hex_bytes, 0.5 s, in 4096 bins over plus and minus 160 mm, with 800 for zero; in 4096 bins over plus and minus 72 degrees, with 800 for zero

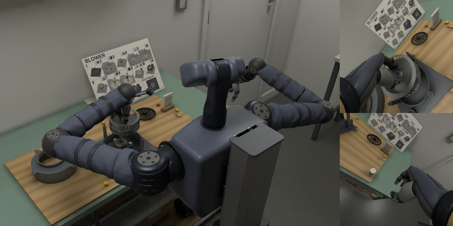R 295 866 1392, 0 100 0, -68 0 74, 12, tips 15 27 124, 15 66 125, 6 44 74, -10 40 66, -22 39 59. L -173 876 1215, 0 100 1, 39 1 -92, 15, tips 15 -32 124, 23 -63 125, 5 -62 125, -10 -43 56, -22 -42 51. Base. Camera 1050, 1 57 82, 100 -2 0

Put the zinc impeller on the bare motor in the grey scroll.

800800800800800800DF580080080080080080080080080080080080080080080070E8169DD7F57FE80AFE8800800800800800800800800800800800800800800800800800800
